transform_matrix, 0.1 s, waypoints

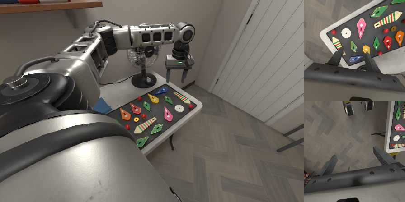R 384 -121 1138, 0 0 -100, 0 100 0, 110. L 483 325 952, 0 0 -100, -75 66 0, 64. Base. Head 49 46. Camera 93 60 1271, 46 52 -72, 75 -66 0
right matrix: -1.000 0.000 0.000 0.384 0.000 1.000 0.000 -0.121 0.000 0.000 -1.000 1.138; gripper: 0.110
left matrix: -0.660 -0.752 -0.002 0.483 -0.752 0.660 0.000 0.325 0.001 0.002 -1.000 0.952; gripper: 0.064
base: 0.000 0.000 0.000
head: 0.849 0.800

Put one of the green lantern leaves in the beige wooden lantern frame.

right matrix: -1.000 0.000 0.000 0.384 0.000 1.000 0.000 -0.120 0.000 0.000 -1.000 1.138
left matrix: -0.602 -0.798 0.003 0.487 -0.798 0.602 0.002 0.327 -0.003 -0.001 -1.000 0.933
head: 0.848 0.800
